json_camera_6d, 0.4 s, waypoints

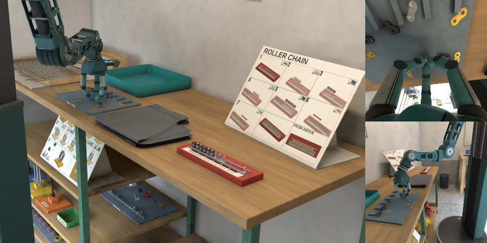R -331 -95 1799, -3 94 33, -3 33 -94, 3, tips 0 -10 152, 8 5 151, -9 5 152. Base. Camera 551, 3 -94 -33
{"arm": {"position": [-0.331, -0.095, 1.799], "rotation": [0.999, 0.036, -0.019, -0.030, 0.331, -0.943], "gripper": 0.003, "thumb": [0.000, -0.010, 0.152], "index": [0.008, 0.005, 0.151], "middle": [-0.009, 0.005, 0.152]}, "base": [0.000, 0.000, 0.000]}

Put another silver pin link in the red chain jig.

{"arm": {"position": [-0.311, -0.109, 1.769], "rotation": [0.996, 0.056, -0.063, -0.078, 0.324, -0.943], "gripper": 0.000, "thumb": [0.000, -0.007, 0.151], "index": [0.007, 0.004, 0.151], "middle": [-0.007, 0.003, 0.151]}, "base": [0.000, 0.000, 0.000]}
